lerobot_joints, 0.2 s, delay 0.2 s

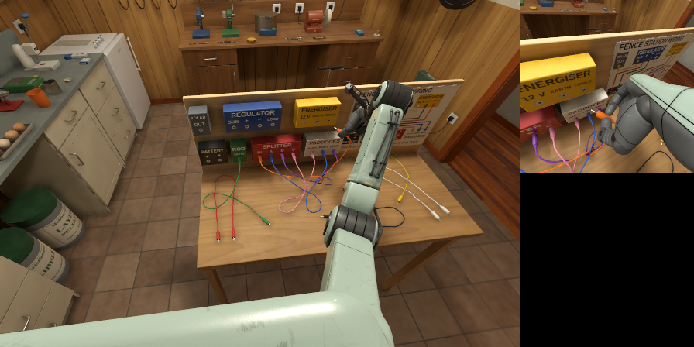R joints -58 54 72 11 -93 27, 407 692 272, -39 17 -91, 70 69 -17, 0, tips 23 42 129, 25 67 131, 8 53 79, -13 51 70. Torso joints 673. Base. Head 83 48. Camera 40 78 791, 8 66 -74, 99 -12 0
{"j1.pos": -58.4, "j2.pos": 54.3, "j3.pos": 71.9, "j4.pos": 11.3, "j5.pos": -93.4, "j6.pos": 27.2, "grip.pos": 0, "thumb_x.pos": 23.3, "thumb_y.pos": 41.8, "thumb_z.pos": 128.7, "index_x.pos": 24.5, "index_y.pos": 67.3, "index_z.pos": 130.8, "middle_x.pos": 8.2, "middle_y.pos": 53.4, "middle_z.pos": 78.8, "ring_x.pos": -13.5, "ring_y.pos": 50.8, "ring_z.pos": 69.9, "t1.pos": 672.9, "forward.pos": 0.0, "left.pos": 0.0, "turn_left.pos": 0.0, "pan.pos": 83.2, "tilt.pos": 48.0}

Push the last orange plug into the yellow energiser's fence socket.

{"j1.pos": -62.9, "j2.pos": 54.6, "j3.pos": 73.0, "j4.pos": -1.9, "j5.pos": -94.5, "j6.pos": 31.2, "grip.pos": 0, "thumb_x.pos": 23.0, "thumb_y.pos": 44.6, "thumb_z.pos": 127.0, "index_x.pos": 25.6, "index_y.pos": 63.7, "index_z.pos": 129.0, "middle_x.pos": 8.2, "middle_y.pos": 53.4, "middle_z.pos": 79.0, "ring_x.pos": -14.0, "ring_y.pos": 50.7, "ring_z.pos": 69.7, "t1.pos": 672.9, "forward.pos": 0.0, "left.pos": 0.0, "turn_left.pos": 0.0, "pan.pos": 83.2, "tilt.pos": 48.0}
